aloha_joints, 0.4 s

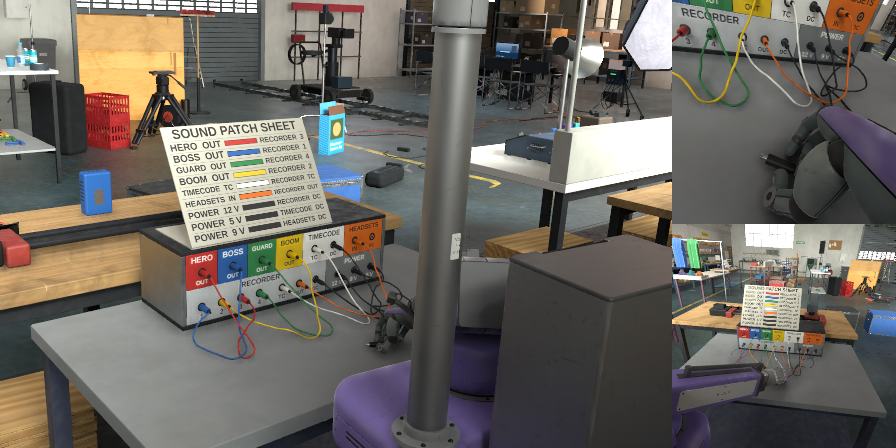R joints 33 68 18 45 -41 -29, 582 -199 -3, 18 42 -89, 92 -39 0, 5, tips 18 30 104, 18 65 105, 6 36 86, -9 32 78, -18 32 70. Torso joints 654. Base. Camera -695 729 751, 81 -51 -28, -52 -85 4
[0.575, 1.190, 0.018, 0.786, -0.713, -0.503, 0.06, 0.018, 0.030, 0.104, 0.018, 0.065, 0.105, 0.006, 0.036, 0.086, -0.009, 0.032, 0.078, -0.018, 0.032, 0.070, 0.654, 0.000, 0.000, 0.000]

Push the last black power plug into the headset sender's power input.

[0.575, 1.189, 0.018, 0.786, -0.713, -0.502, 0.00, 0.018, 0.034, 0.104, 0.020, 0.057, 0.103, 0.006, 0.036, 0.087, -0.009, 0.031, 0.078, -0.017, 0.032, 0.071, 0.654, 0.000, 0.000, 0.000]
